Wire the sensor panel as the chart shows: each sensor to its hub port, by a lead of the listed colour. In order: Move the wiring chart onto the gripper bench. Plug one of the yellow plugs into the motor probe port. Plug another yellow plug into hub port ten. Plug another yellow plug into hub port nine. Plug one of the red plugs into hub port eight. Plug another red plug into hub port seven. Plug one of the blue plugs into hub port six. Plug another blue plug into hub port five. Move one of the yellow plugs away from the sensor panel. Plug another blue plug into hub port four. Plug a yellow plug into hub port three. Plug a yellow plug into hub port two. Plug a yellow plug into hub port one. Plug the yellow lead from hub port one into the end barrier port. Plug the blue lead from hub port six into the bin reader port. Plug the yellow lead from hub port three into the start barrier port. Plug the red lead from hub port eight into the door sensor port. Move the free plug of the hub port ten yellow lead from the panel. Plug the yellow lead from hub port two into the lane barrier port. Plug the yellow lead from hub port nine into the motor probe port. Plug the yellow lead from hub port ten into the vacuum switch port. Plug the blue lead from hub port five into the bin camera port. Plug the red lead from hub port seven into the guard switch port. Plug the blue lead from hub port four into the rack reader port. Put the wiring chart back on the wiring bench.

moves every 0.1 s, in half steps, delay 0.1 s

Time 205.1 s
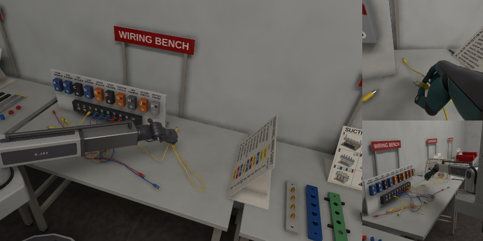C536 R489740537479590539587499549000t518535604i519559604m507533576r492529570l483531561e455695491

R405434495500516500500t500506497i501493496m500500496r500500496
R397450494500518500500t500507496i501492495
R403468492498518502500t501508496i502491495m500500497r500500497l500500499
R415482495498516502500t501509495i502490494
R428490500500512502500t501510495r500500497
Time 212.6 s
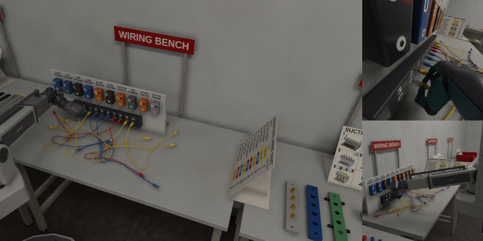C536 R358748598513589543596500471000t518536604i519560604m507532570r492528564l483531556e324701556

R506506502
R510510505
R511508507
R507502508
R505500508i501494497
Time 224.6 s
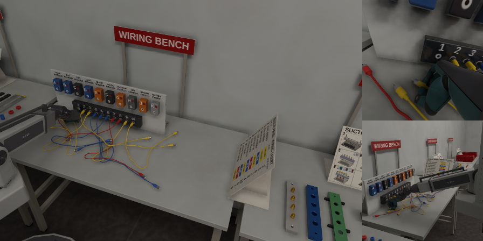C536 R338763599465590527560500580000t519536603i519560603m507533579r492530572l484531563e338712538

R502496502m500499496r500499496l500500497
R502488502i501495498m500499496r500499496
R504476502m500500496r500500496l500501499
R504464502
R504456502
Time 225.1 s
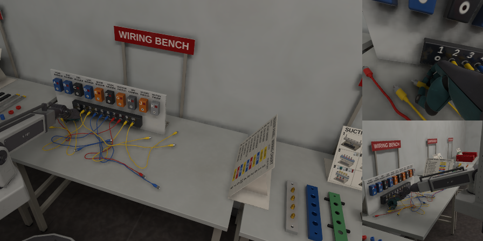C536 R338760599465590527560500580000t518536603i519560604m507532573r492528567l483531558e338710537

R502450502i501494497m500501498r500500497l500500499
R502452502
R502458502
R502476500
hold
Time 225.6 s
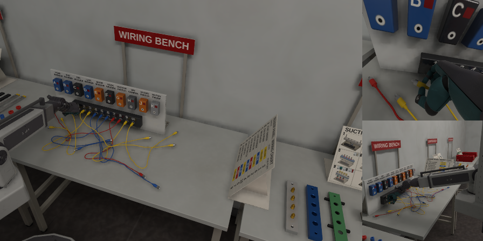C536 R338748599465590527560500580000t518536604i519560604m507533570r492529565l483531556e338700537

hold
R502498500
R499490490500504502500t501507497i502492496m500500501l501500502
R494482480502510502500t501510495i502490494
R489472467502520502500i502490494l501500501
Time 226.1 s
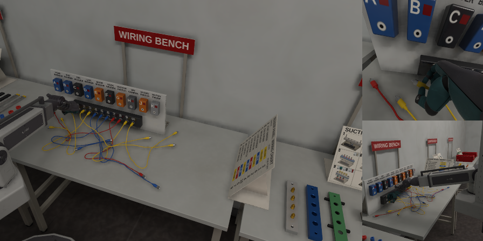C536 R338747598465590527561500579000t518536604i519560604m507533570r492529564l483531556e338699536

R489466457500532502500t501511494i501490494m500500499
R491468457496544502500
R495476466494556502500
R504486480494566502500
R511498491496574500500
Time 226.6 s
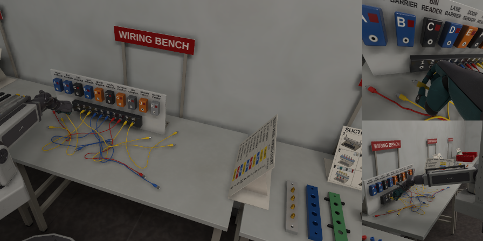C536 R335739589474589536584502555000t517536604i519559604m507533570r492529565l483531556e327692528

R516514497498578498500
R520528502500578498500
R527538510502570496500
R531542516502558494500
R528534524500540496500
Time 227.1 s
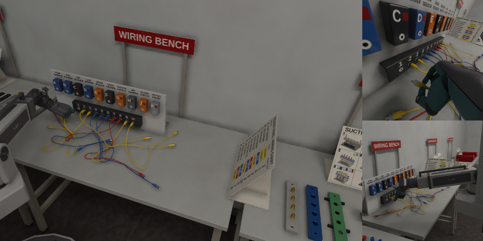C536 R341743588502589545600502491000t517536604i519559604m507533570r492529565l483531556e314696540

R523524532500522498500
R517514533500510498500
R512508527
R507502515
hold
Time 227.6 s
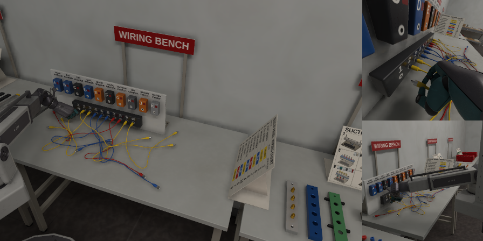C536 R346749595514589544596500471000t517536604i519559604m507533570r492529565l483531556e314702554

hold
hold
R505496510
R507494517
R508494521
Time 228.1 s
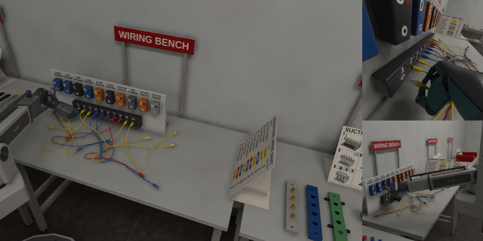C536 R346749597514589544596500471000t517536604i519559604m507533570r492529565l483531556e314702555

R508496519
R505498516
R505500512
R505500508
R506500506
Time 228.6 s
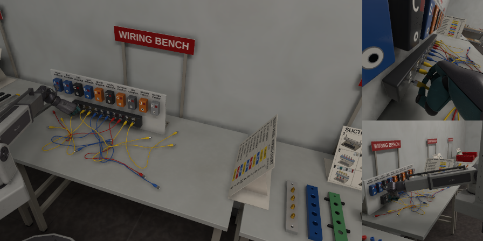C536 R348748601514589544596500471000t517536604i519559604m507533570r492529565l483531556e315701560

R504498506
Ri502491495r500500498
Rt503511493
hold
hold
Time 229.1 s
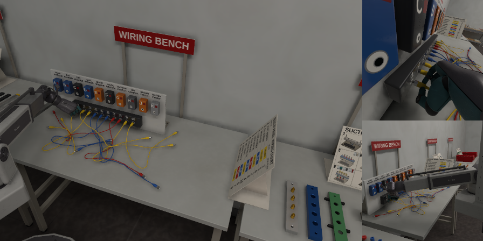C536 R348748602514589544596500471000t517536604i519559604m507533570r492528564l483531556e316701560

R504500504t503516490i502486492
R504500506t503518488i503485490
R505500508
R503500510t504519487i503485490
R505500514i503485491
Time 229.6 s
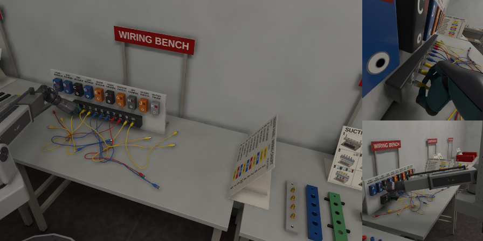C536 R348748603514589544596500471000t516537604i519558603m507533570r492528564l483531556e316701561

R505500516
R507502515
R507502515
hold
hold
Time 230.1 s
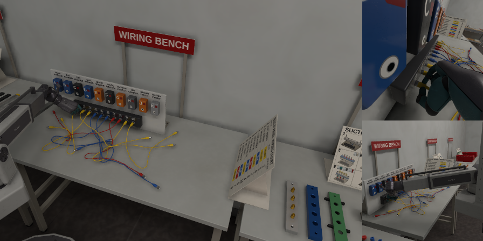C536 R349747604514589544596500470000t516537604i519558603m507533570r492528564l483531556e316701563

hold
hold
R502502504
R500502498
R500502498
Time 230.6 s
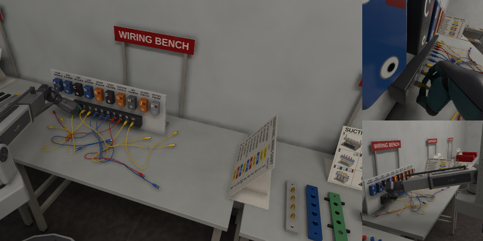C536 R349747604514589544596500470000t516537604i519558603m507533570r492528564l483531556e316701563

R500502498t503515490i502489494
Rt501505497i501496498r500500499
Rt499500500i500501500r500500501l499500500
R502500500t499499500r499500500l499500500
Rt499499500r500500499l501500500
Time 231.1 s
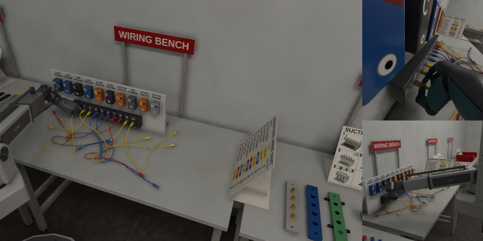C536 R348748604514589544596500471000t517536604i519559604m507533570r493528564l483531556e316701562

Rt500498500i500500499r500500499l501500500
Rt500497500i500502500
Rt500493499i499506501m500500505r500500503l500500502
Rt500492499i498509502m500501510r500499505l500500509
Rt500495499i498507501m499502511r499502509l500500507
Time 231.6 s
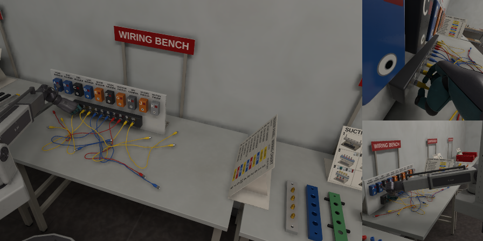C536 R348748604514589544596500471000t517532605i519563604m507533571r492528565l483531556e316701562

Ri499503501m499503510r499501506l499501509
Rm500501503r499501504
Ri500499500m500501503r500501503l500501505
Rm500501503r500501503l500501504
hold
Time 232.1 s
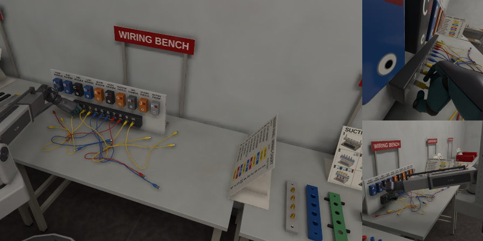C536 R348748604514589544596500471010t517527604i517569605m506535584r492530576l482531568e316701562

R502500498m500501503r500501502
R500498496l500501502
R497492488
R492486481
R490478469
R487470459
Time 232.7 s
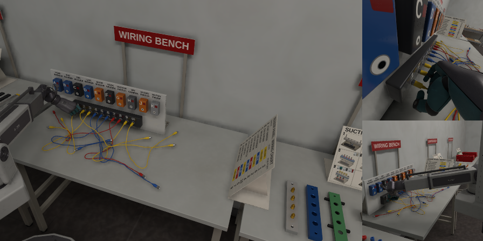C536 R347746601514589544596500471010t517527604i517568605m507536586r492531578l482532570e315699560

R482466453500492500500
R476468454500482502500
R469482456500464502500
R461498463502446502500
R457512469502436500500
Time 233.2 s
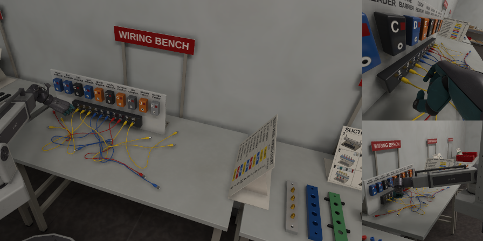C536 R341739590507589545599500485010t517527604i517568605m507536586r492531578l482532570e312693543

R460520479502436500500
R469526494500446500500
R481530508498458500500
R493526515496472498500
R501520516496484498500
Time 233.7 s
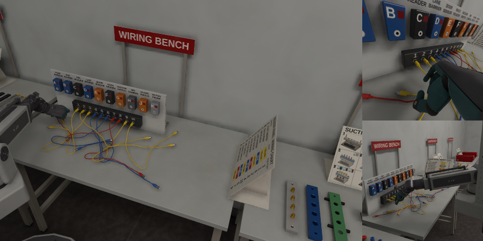C536 R330744586484589543594500535010t517527604i517568605m507536586r492531578l482532570e315697527

R505512510
R504504504500498502500
hold
hold
R499514512
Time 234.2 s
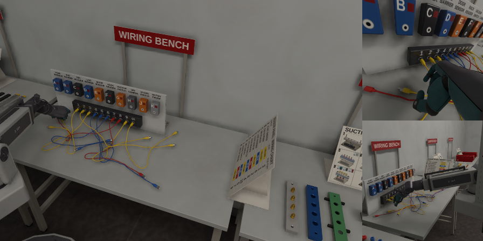C536 R330747588481590540591500542010t517527604i517568605m507536586r492531578l482532570e317699528

R496528526
R493542539
R493552543500502500500
R495552535
R498542522
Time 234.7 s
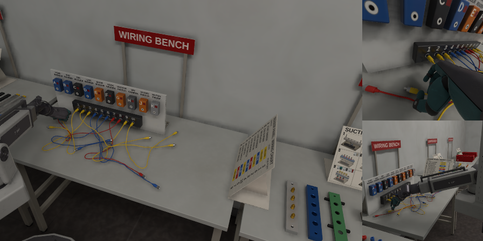C536 R328755595482590540591500541010t517527604i517568605m507536586r492531578l482532570e315706536

R501530512
R500522506
R502512502
Rt500501501i500499501
Rt500504501i500496501
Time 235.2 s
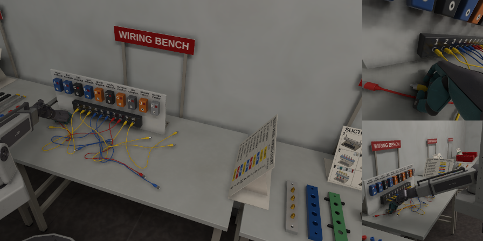C536 R327762598482590541591500541010t517527603i518568604m507536586r492531578l482532570e315712539

hold
Rt500505500i500496500
Ri501496500
Ri501496500
Ri500496500
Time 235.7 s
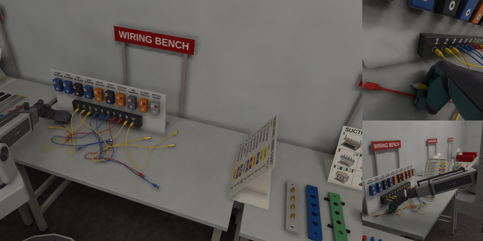C536 R327762598482590541591500541004t518531604i518563604m507536586r492531578l482532570e315712540

Rt499503501i500496500
Rt499504501i500496500
R500502500i500500501
R498500498t499503499i500497498m500500499r500500499l501500500
R498496498t500505498i501494497m500499496r500499496l501499496
